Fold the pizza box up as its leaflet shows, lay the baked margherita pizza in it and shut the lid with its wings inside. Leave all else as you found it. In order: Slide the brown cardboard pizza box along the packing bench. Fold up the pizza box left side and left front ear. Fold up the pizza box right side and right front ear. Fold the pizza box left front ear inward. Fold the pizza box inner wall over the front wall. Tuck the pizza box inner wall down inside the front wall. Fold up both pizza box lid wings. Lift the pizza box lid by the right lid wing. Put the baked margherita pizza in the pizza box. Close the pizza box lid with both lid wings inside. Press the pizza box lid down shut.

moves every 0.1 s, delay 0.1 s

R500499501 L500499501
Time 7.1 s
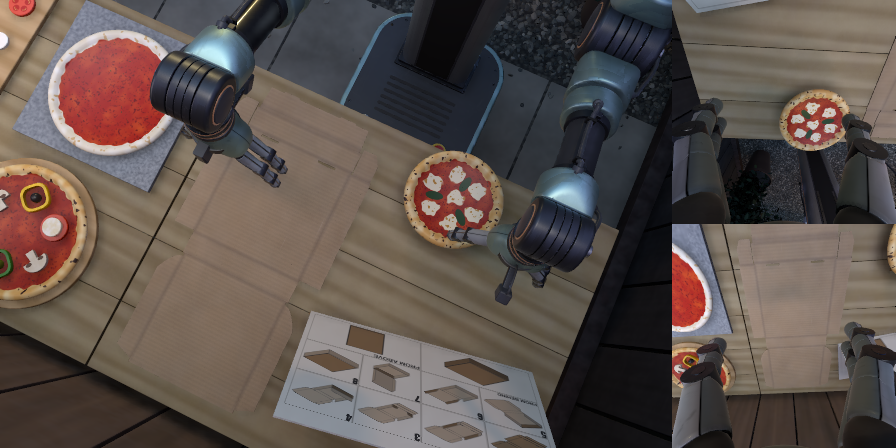C581 R467703311497600496590501457126t500425646i512574647m488574647e497673378 L565720275501600501410500544126t500575645i512426647m488426647e601682344

B500495500
B500483500
B500468500
B500455500
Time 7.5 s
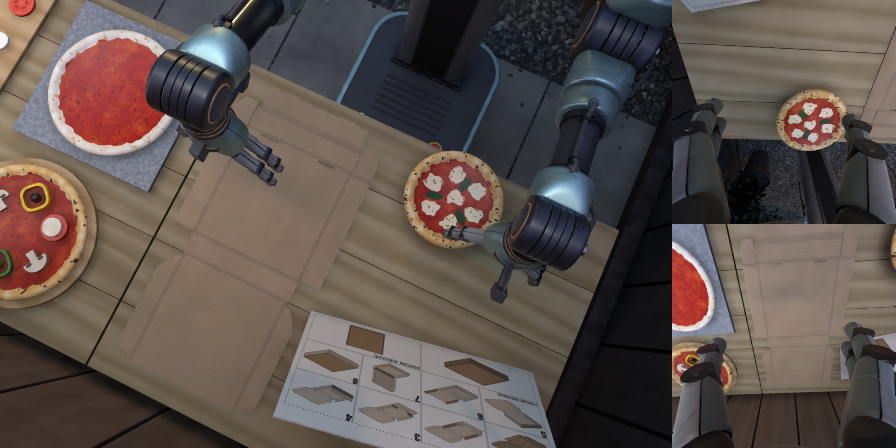C581 R464702313496600497590502457126t500425646i512574647m488574647e494673380 L562721276500600501410500543126t500575645i512426647m488426647e598682345

B500448500
B500445500
B500450500
B500460500
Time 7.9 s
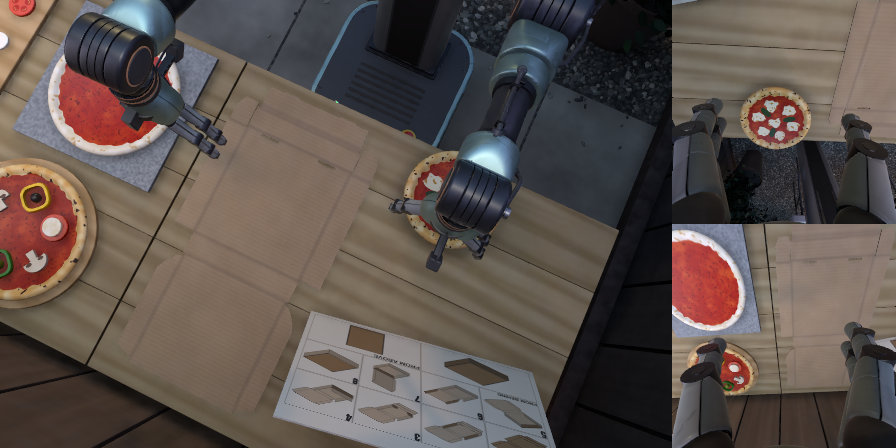C581 R441703324497600496590501457126t500425646i512574647m488574647e474673389 L539720287501600501410501544126t500575645i512426647m488426647e579682355

B500474500
hold
hold
R506498499
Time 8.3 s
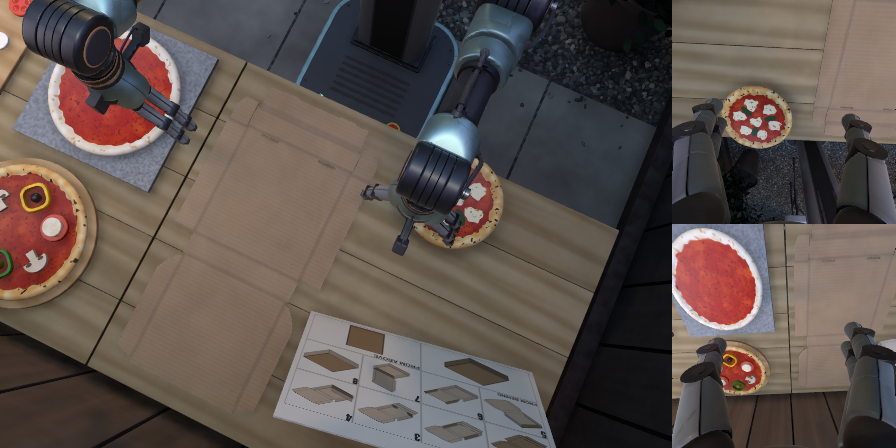C581 R433703328497600496590501457126t500425646i512574647m488574647e464673394 L531720291501600501410501544126t500575645i512426647m488426647e568682360

hold
hold
hold
hold
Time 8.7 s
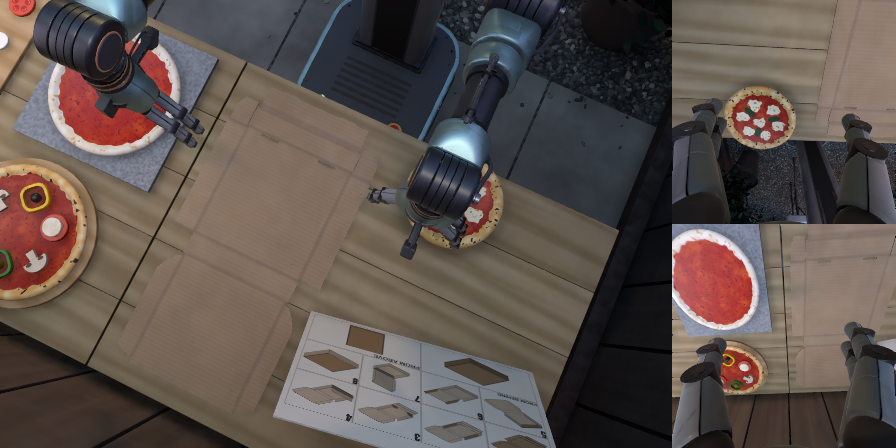C581 R435703327497600496590501457126t500425646i512574647m488574647e464673394 L533720290501600501410500543126t500575645i512426647m488426647e569682360

hold
hold
hold
R501500501 L501500501
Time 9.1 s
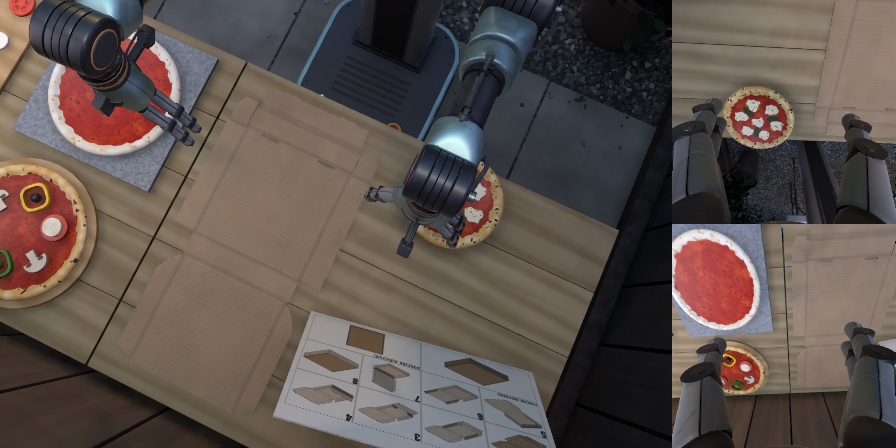C581 R434703327497600496590501457126t500425646i512574647m488574647e464673394 L532720291501600501410500544126t500575645i512426647m488426647e568682360

R500504502e499504499 L500504502e499505499
R499512502e499512499 L499512502e499513498
R500520501e499519499 L500519501e499519498
R500524500e499521500 L500524500e499521499
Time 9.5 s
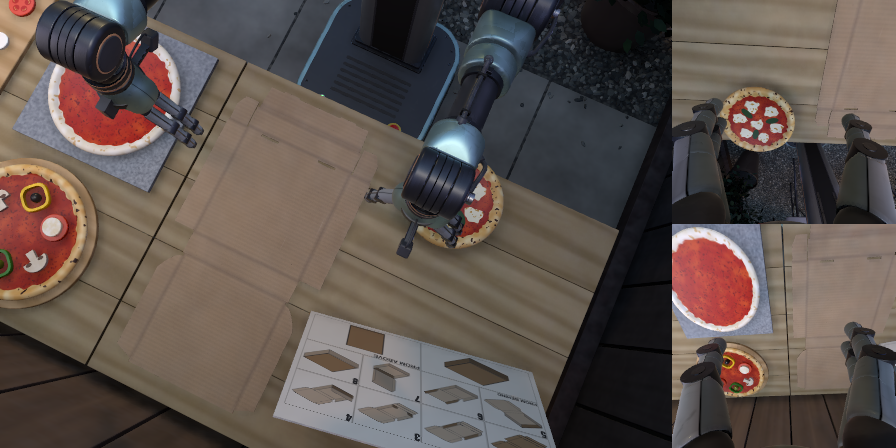C581 R434707327497600496590501457126t500425646i512574647m488574647e464675394 L532724291501600501410500544126t500575645i512426647m488426647e568685360

R501524501e499521500 L500524500e499520499
R500522501e499520500 L500522501e499520499
R500519501e499520499 L501519502e500520499
R500517502e499519498 L501518502e500520499
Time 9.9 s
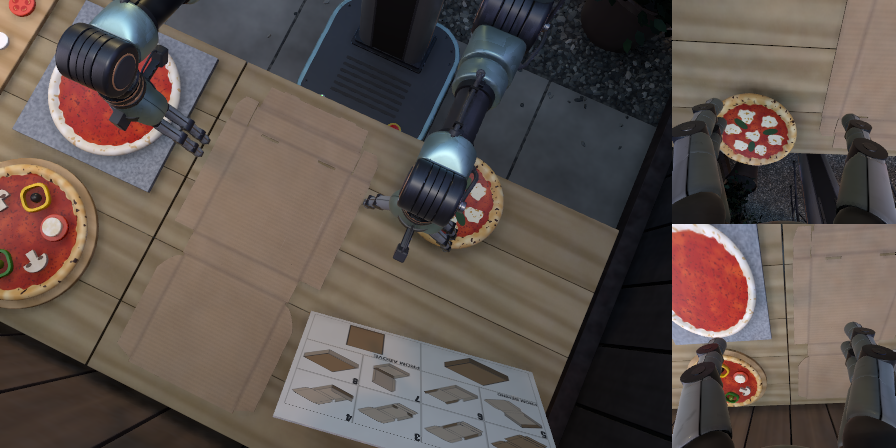C581 R434718327497600496590501457126t500425646i512574647m488574647e464685395 L532735291501600501410500544126t500575645i512426647m488426647e568694360

R500513501e499518498 L500514501e499519498
R500507501
hold
hold
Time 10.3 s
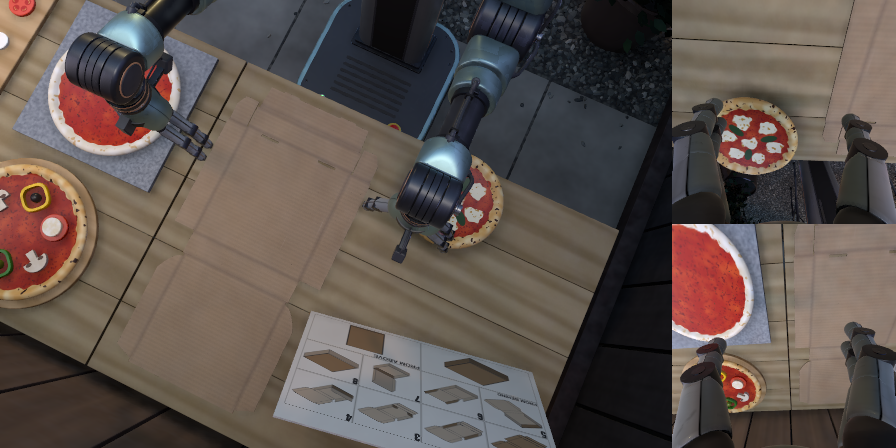C581 R434723327497600496590501457126t500425646i512574647m488574647e464692394 L532740291501600501410500544126t500575645i512426647m488426647e568702360

R501500502
hold
hold
hold
hold
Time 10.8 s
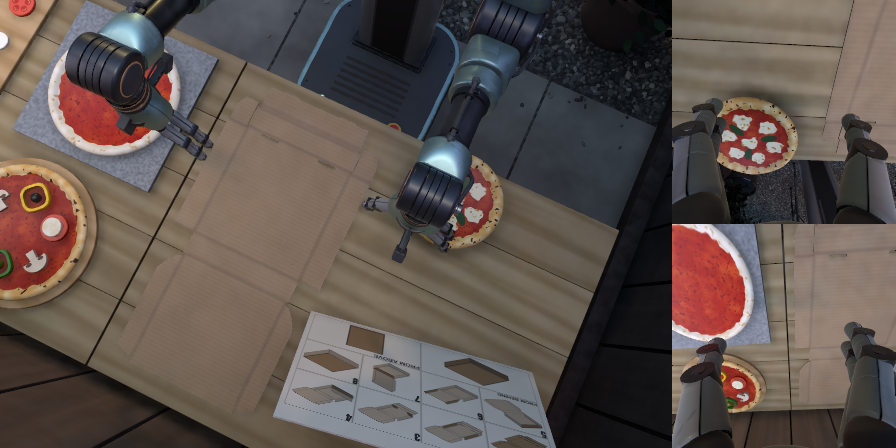C581 R434723327497600496590501457126t500425646i512574647m488574647e464692394 L532740291501600501410500544126t500575645i512426647m488426647e568702360

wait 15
R510509498499500498500t500502500i500498500m500498500 L493505502501500502500t500497500i500503500m500503500
R520520494498500496500t500511500i500489500m500489500 L485510502501500503500t500489500i500511500m500511500
R524523492498500496500t500512500i500488500m500488500 L482511502501500503500t500488500i500512500m500512500
R523522491497500496500t500510499i500489499m500489499 L482510503501500504500t500490500i500511500m500511500
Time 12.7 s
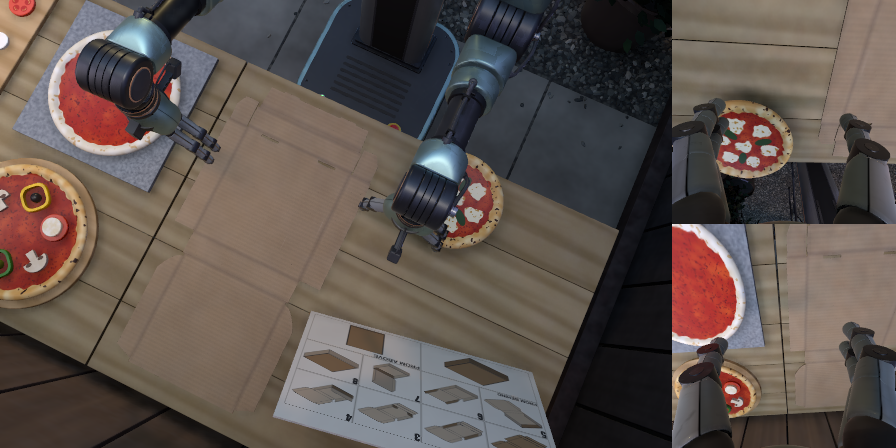C581 R439727326500600495590498457123t500429646i512569647m488569647e466693395 L529742291499600502410498543122t500570646i512431647m488431647e567701360

R522522492497500496500t500507499i500490499m500490499 L481510503502500504500t500493500i500511500m500511500
R515515495498500497500t500506500i500489500m500489500 L483510502502500503500t500494500i500511500m500511500
Rt500506500i500488500m500488500 L490506502500500502500t500495500i500511500m500511500
Rt500506500i500488497m500488497 Lt500494500i500511499m500511499
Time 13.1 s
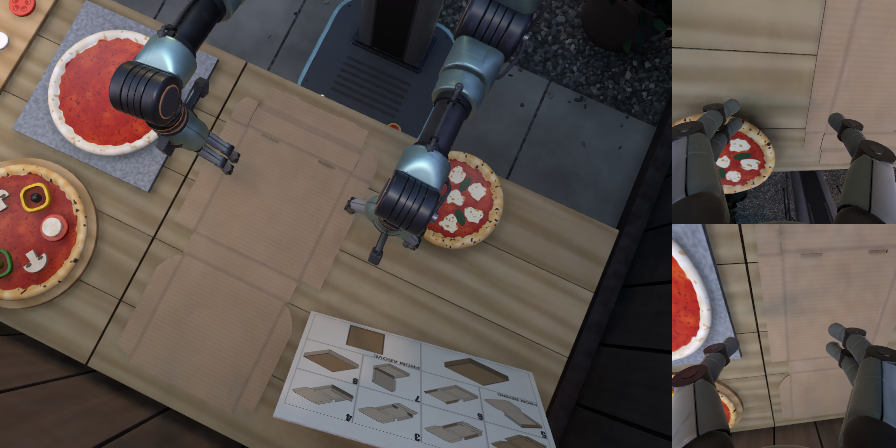C581 R447736322505600492590492457096t500441645i512554646m488554646e471694396 L521747292494600505410492543096t500559646i512446647m488446647e563700359

Rt500508500i500488493m500488493 L500499501t500493500i500511494m500511494
R501499502t500508500i500487486m500487486 Lt500492500i500512489m500512489
R501499501t500509498i500495493m500495493 Lt500491499i500512486m500512486
Rt500509494i500496493m500496493 Lt500491495i500511490m500511490
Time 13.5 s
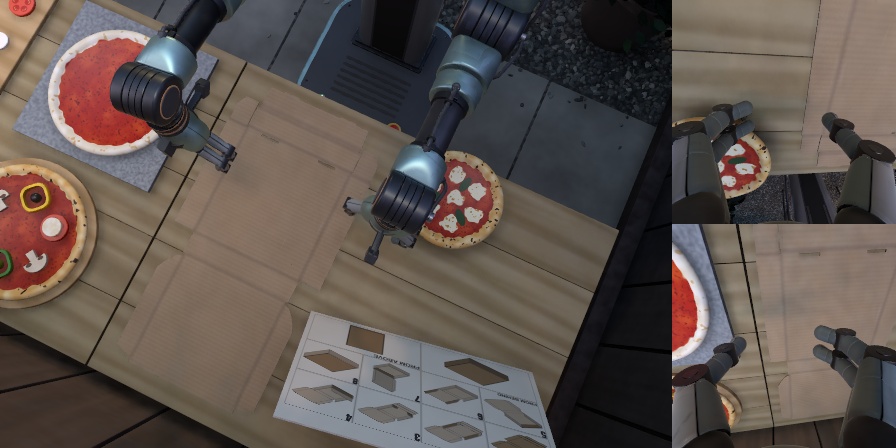C581 R447736322505600492590492457074t500449646i512540642m488540642e471694396 L520748292493600504410492543076t500552646i512459643m488459643e562700360

Rt500509491 Lt500491491i500510494m500510494
Rt500509490 Lt500491488i500508498m500508498
Rt500505494 Lt500488488
Rt500503495 Lt500490492
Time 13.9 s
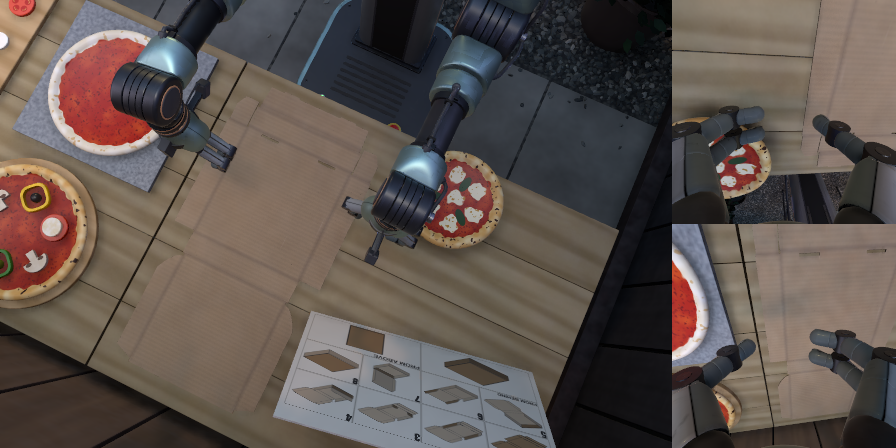C581 R447736322505600492590492457054t500462637i512533632m488533632e471694396 L520748292493600504410492543047t500538637i512474631m488474631e562700360

Rt500502499i500499499m500499499 Lt500492496
Rt500502502i500496499m500496499 Lt500494499
Rt500500499i500501500m500501500 Lt500506504i500501500m500501500
R501502499499500498500t500507496i500496499m500496499 L499500502t500497500
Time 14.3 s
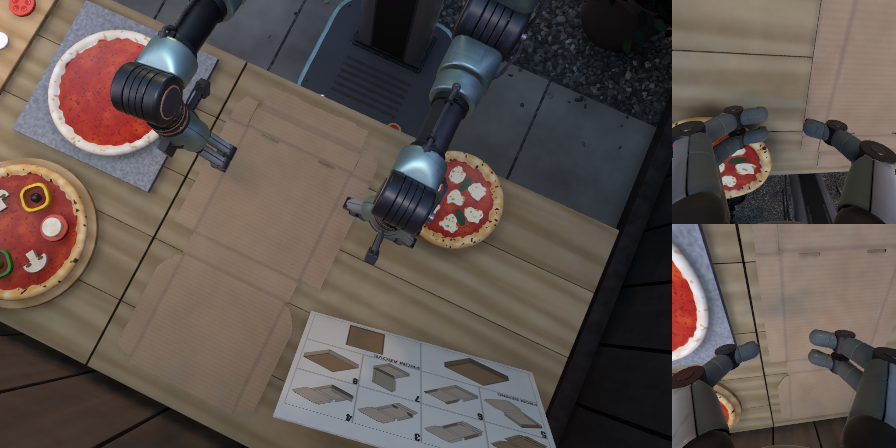C581 R447736322505600492590492457049t500466633i512532631m488532631e471694396 L521748292493600504410492543033t500527629i512477631m488477631e562700360

R504507495496501495500t500510496 L495504502501500501500
R506512492493501493500 L491508503t500495498
R506515491492501492500i500495500m500495500 L489509503500500501500
R506515491491501491500i500495500m500495500 L489509502
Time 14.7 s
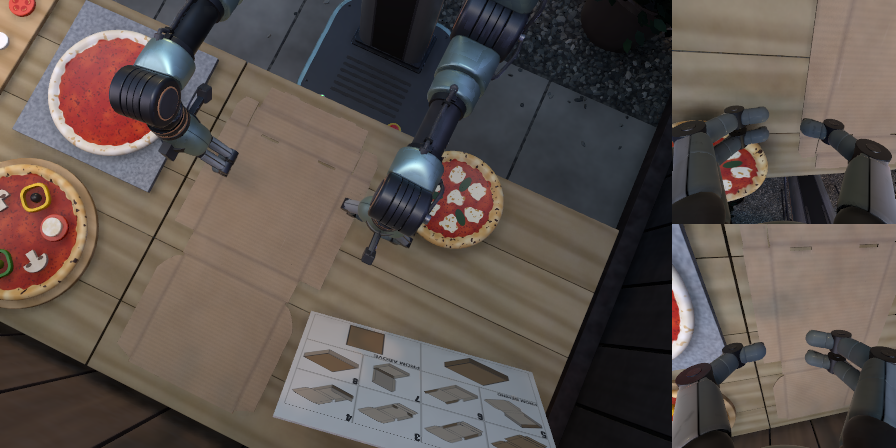C581 R449740319511598486589484457037t500474630i512529631m488529631e469694397 L519750292492600506410491543030t500525629i512477631m488477631e561700360

R506515490491501491500t500498500i500499500m500499500 L490509502500500501500
R508515489492501492500t500503498i500497499m500497499 L490509503
R515515486493501494500t500498500i500499500m500499500 L490509503500500501500
R520517484494501495500t500503498i500495498m500495498 L490509503
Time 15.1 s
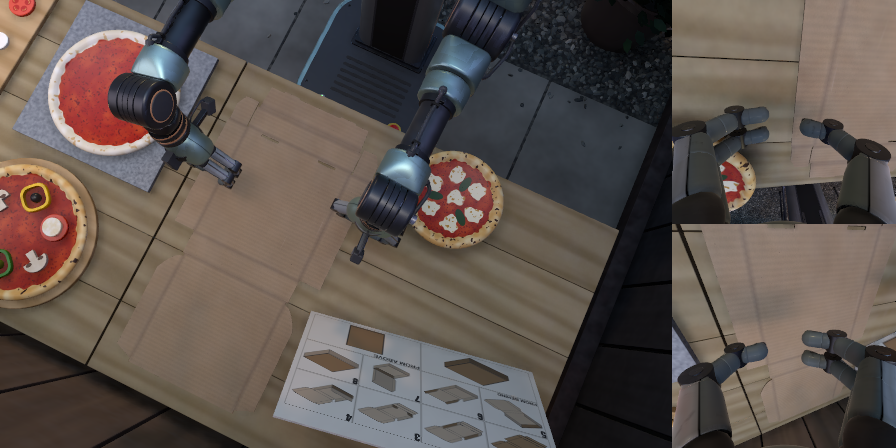C581 R451746315522594476586469458033t500475630i512525631m488525631e466695399 L515754293491599506410490543030t500524629i512477631m488477631e559699360

R522516483494501495500t500499500i500499500m500499500 L491509502500500501500
R522516483494501495500t500504499i500497499m500497499 L491510502500500502500
R521516484494501495500t500499501i500501501m500501501 L491509502
R521517483494501495500 L490509503500500501500
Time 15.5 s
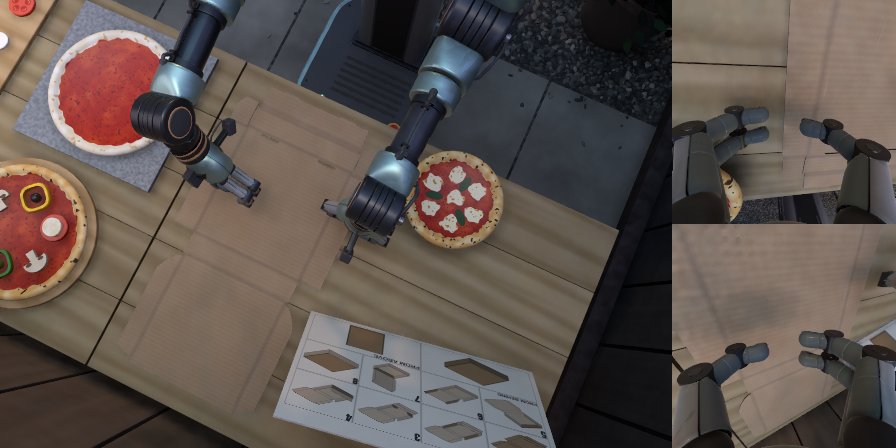C581 R460754308529590467582459460029t500477628i512522630m488522630e468694396 L510758294490599506411488543030t500524629i512477631m488477631e556698359

R520516483494502495500 L490509503501500501500
R517513486495502496500 L492508503
R509507493 L496503502
hold
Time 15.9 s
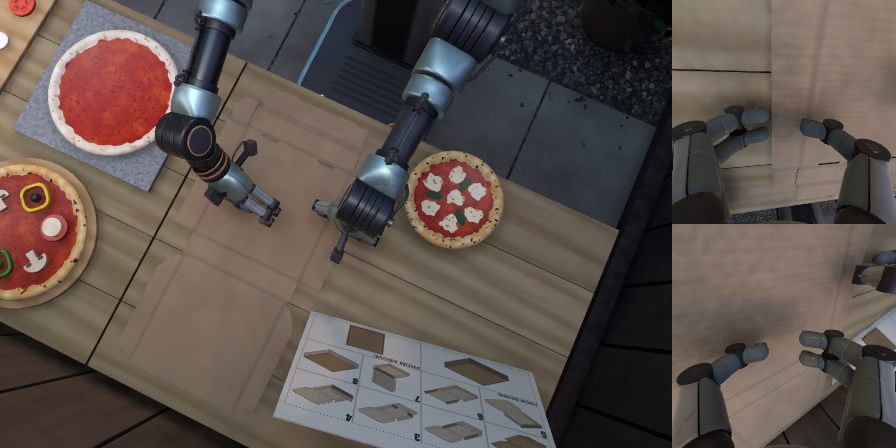C581 R469762299535584458577449463030t500476629i512523630m488523630e468690392 L505764295488599507411486543030t500524629i512477631m488477631e554697358

hold
L500499502
hold
hold
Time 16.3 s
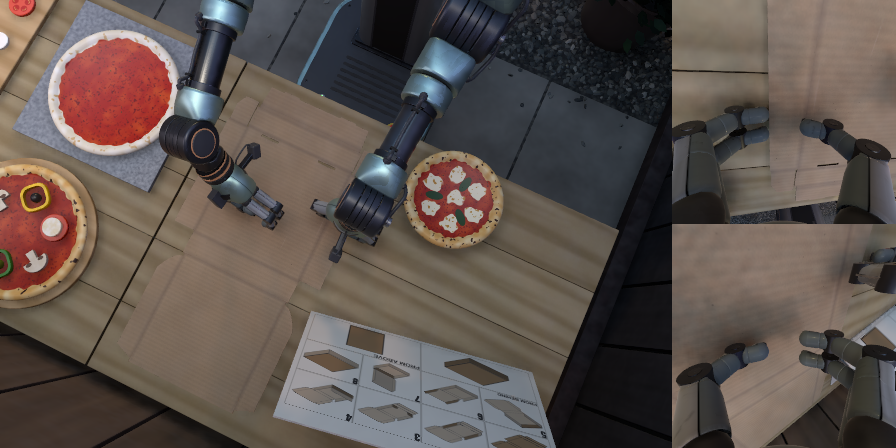C581 R470763298536583458577448463030t500476629i512523630m488523630e468690391 L505764295488599507411486543030t500524629i512477631m488477631e554697358

R500498502 L500498501
hold
R501498502
hold
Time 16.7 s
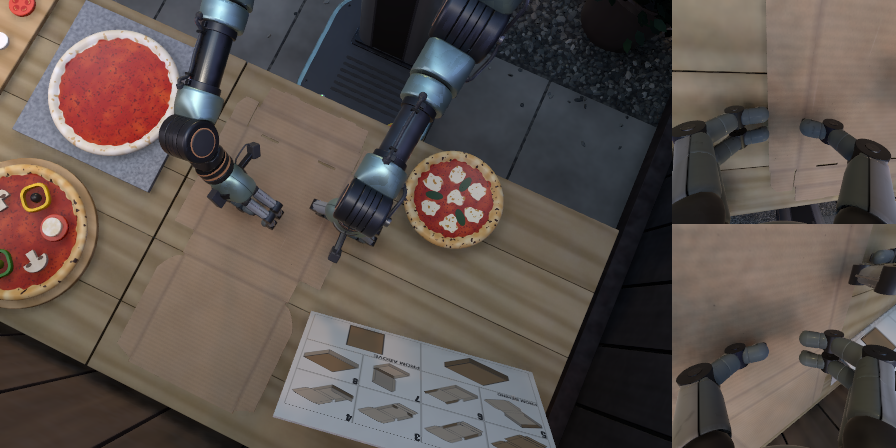C581 R470763299536583458577448463030t500476629i512523630m488523630e468691392 L505763295488599507411486543030t500524629i512477631m488477631e553697358

hold
R500501501 L501501501
R500503501e497500497 L501502501
R500505502 L501502501
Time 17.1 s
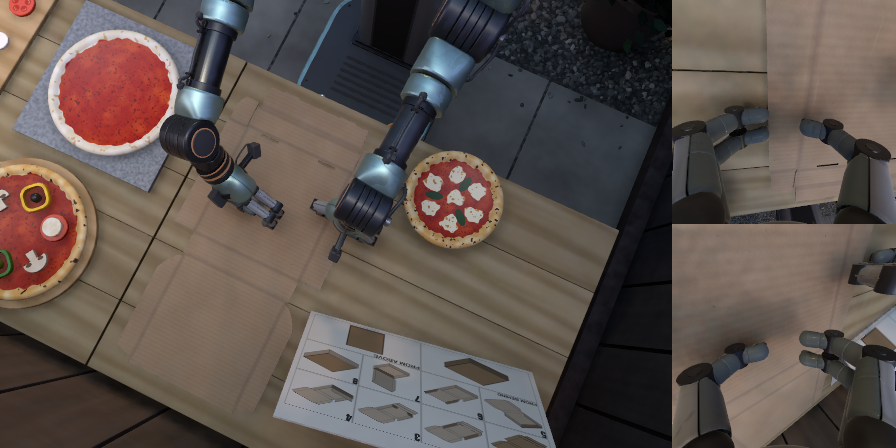C581 R470763299535583458577448463030t500476629i512523630m488523630e468690392 L505764295488599507411486543030t500524629i512477631m488477631e554697358

R501505502 L501502501
R501505502 L501502501
R501507502t500499501 L500503500
hold
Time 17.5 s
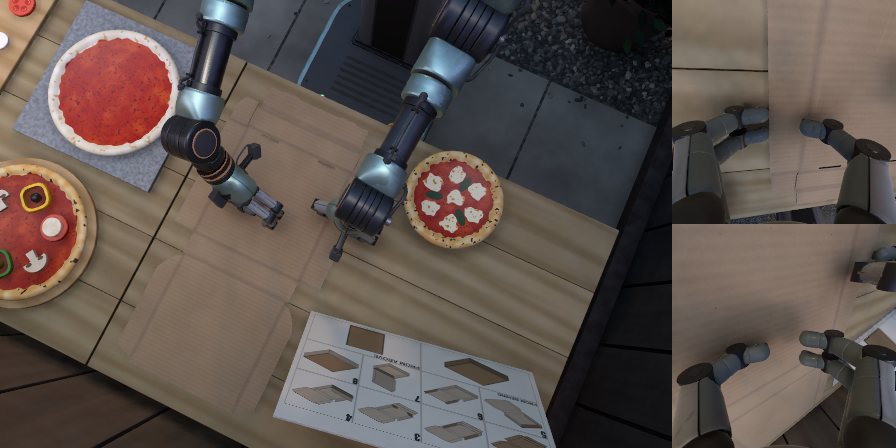C581 R470764299535584458577449463028t500477628i512523630m488523630e467690391 L505765295488599507411486543030t500524629i512477631m488477631e554697358

Rt500497502
R502506501500499498500t500496503
hold
Rt500495503
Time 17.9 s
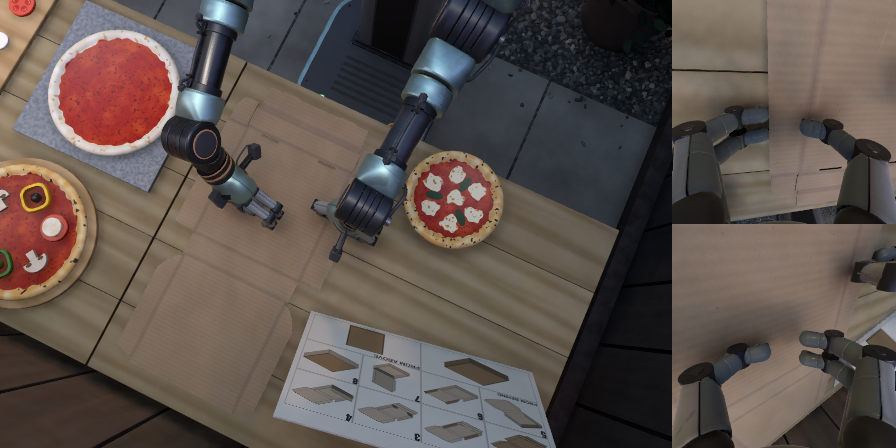C581 R469764299534584458578450462027t500478628i512523630m488523630e467690390 L505766295488599507411486543030t500524629i512477631m488477631e554697358

Rt500495503
Rt500494503
L500500499
Rt500494503
R502506502t500493504 L500500499
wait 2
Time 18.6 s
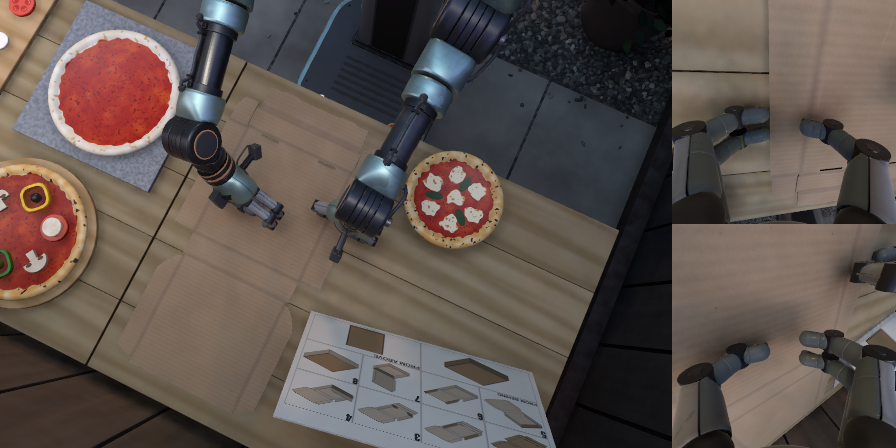C581 R470764298534584458578450462029t500477629i512523630m488523630e467690390 L505766295488599507411486543030t500524629i512477631m488477631e554697357

Rt500493503
R501506502
R501505502 L499501500
L498502500
L497501501
hold
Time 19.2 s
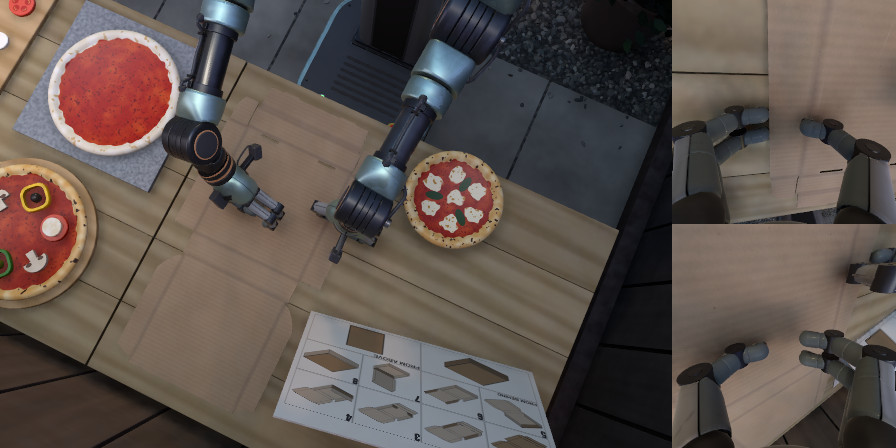C581 R470764298534584459578450462030t500476630i512523630m488523630e467690390 L505766295488599507411486543030t500524629i512477631m488477631e553697357

L498500501i500499500
L498500501
Rt500494502 L497500501
L496500502
